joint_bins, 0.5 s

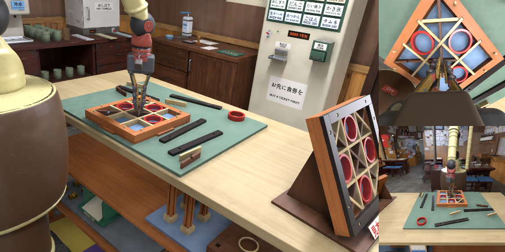R joints 10 7 47 100 2 27 -57, 478 -71 81, -1 2 -100, 71 -70 -2, 7. Torso joints 282. Base. Camera -249 -889 507, 71 56 -42, 65 -76 8

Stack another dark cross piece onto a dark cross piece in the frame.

134 124 132 131 149 120 103 1 128 128 128 128
